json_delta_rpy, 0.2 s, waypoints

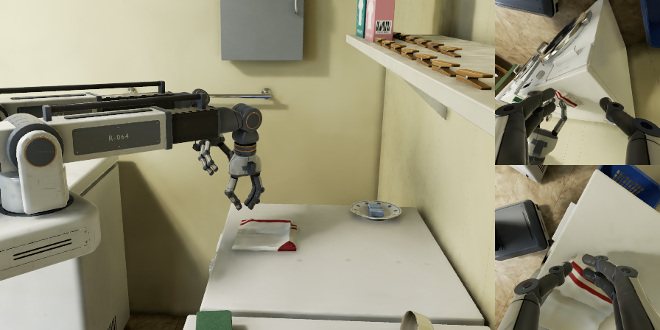R 589 -204 58, 4 8 -100, 98 -20 2, 14, tips 0 -16 145, 12 15 147, -12 15 147. L 661 -19 101, -12 -66 -74, 98 5 -20, 65, tips 0 42 146, 12 -40 147, -12 -40 147. Camera -296 -1256 575, 62 73 -28, 76 -65 -1

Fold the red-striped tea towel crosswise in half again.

{"right": {"position": {"x": 5.4, "y": 6.3, "z": -0.2}, "rotation": {"roll": -0.4, "pitch": -0.8, "yaw": 0.6}, "thumb": {"thumb_x": 0.0, "thumb_y": 0.7, "thumb_z": 0.4}, "index": {"index_x": 0.0, "index_y": 0.1, "index_z": 0.0}, "middle": {"middle_x": 0.0, "middle_y": 0.0, "middle_z": 0.4}}, "left": {"position": {"x": 0.0, "y": -0.3, "z": -0.2}, "rotation": {"roll": 0.1, "pitch": 0.0, "yaw": 0.0}, "thumb": {"thumb_x": 0.0, "thumb_y": -0.2, "thumb_z": -0.2}, "index": {"index_x": 0.0, "index_y": 0.2, "index_z": -0.1}, "middle": {"middle_x": 0.0, "middle_y": -0.1, "middle_z": -0.3}}}
